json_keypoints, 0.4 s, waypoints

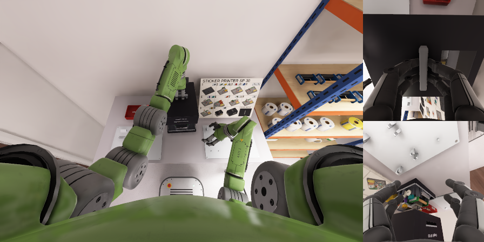R 400 -172 138, 23 41 -88, -87 50 0, 92, tips 18 -54 146, 18 54 147, -18 54 147, -18 -54 147. L 607 11 257, 0 0 -100, 100 5 0, 9, tips 19 12 146, 18 -13 146, -18 -12 145, -18 13 146. Base. Head 0 60. Camera 101 -1 827, 50 0 -87, 0 -100 0
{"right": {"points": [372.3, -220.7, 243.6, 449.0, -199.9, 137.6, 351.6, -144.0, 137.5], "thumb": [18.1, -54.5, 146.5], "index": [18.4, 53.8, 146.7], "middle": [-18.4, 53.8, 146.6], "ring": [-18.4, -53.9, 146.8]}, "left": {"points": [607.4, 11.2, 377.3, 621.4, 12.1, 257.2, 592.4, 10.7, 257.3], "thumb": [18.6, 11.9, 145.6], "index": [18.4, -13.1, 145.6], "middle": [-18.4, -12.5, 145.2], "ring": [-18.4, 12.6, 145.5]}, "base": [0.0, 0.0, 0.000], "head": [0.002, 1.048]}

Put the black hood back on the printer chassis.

{"right": {"points": [371.9, -220.7, 243.7, 448.8, -199.9, 137.7, 351.0, -143.9, 137.6], "thumb": [18.1, -54.6, 146.4], "index": [18.4, 54.2, 146.6], "middle": [-18.4, 54.2, 146.6], "ring": [-18.4, -54.2, 146.8]}, "left": {"points": [612.2, 3.6, 368.3, 622.5, 3.8, 248.4, 602.6, 2.8, 248.3], "thumb": [18.5, -18.1, 127.6], "index": [18.4, 28.8, 115.7], "middle": [-18.4, 28.6, 116.9], "ring": [-18.4, -28.4, 116.7]}, "base": [-0.1, 0.1, 0.000]}
